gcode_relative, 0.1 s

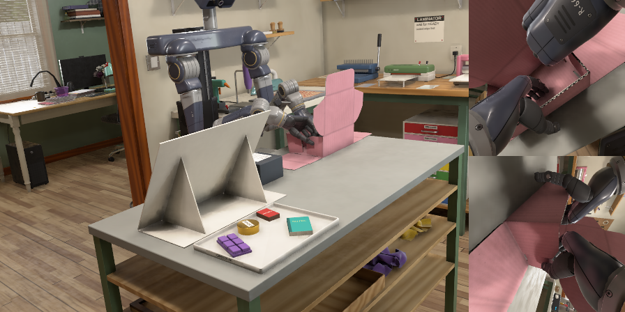R 534 9 906, 78 4 -63, -4 100 0, 0, tips 12 39 124, 20 51 125, 4 52 125, -13 51 122, -28 49 110. L 431 98 871, -10 -2 -99, -99 0 10, 70, tips 15 -3 124, 21 -88 126, 4 -87 125, -13 -84 122, -28 -86 110. Base. Camera 1661 -1440 1385, -71 65 -27, 69 72 -9

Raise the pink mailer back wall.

T1 G91 G1 X0.1 Y0.0 Z-6.5 A0.1 B0.5 C-0.1 S0.0
T1 M100 (thumb) 0.5 -1.5 0.5
T1 M100 (index) 0.0 1.2 0.4
T1 M100 (middle) 0.0 0.9 0.4
T2 G91 G1 X-0.4 Y0.0 Z0.2 A0.0 B0.0 C0.0 S70.0
M100 (base) -0.4 0.0 0.0
